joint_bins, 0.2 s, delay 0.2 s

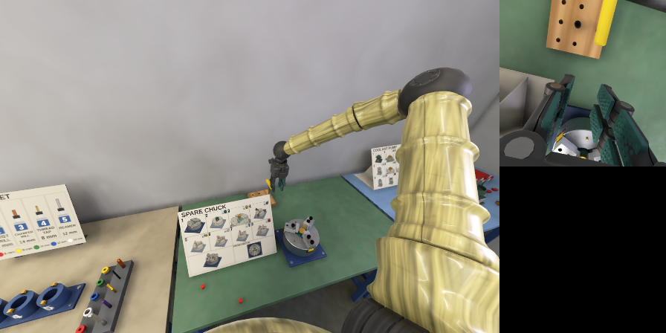R joints 136 47 16 104 114 48 40, 712 -449 225, 5 0 -100, -19 -98 -1, 34. Torso joints 787. Base. Camera 131 -37 834, 76 -33 -57, -40 -92 0

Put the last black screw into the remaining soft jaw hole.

105 111 133 100 150 128 172 77 128 128 128 128
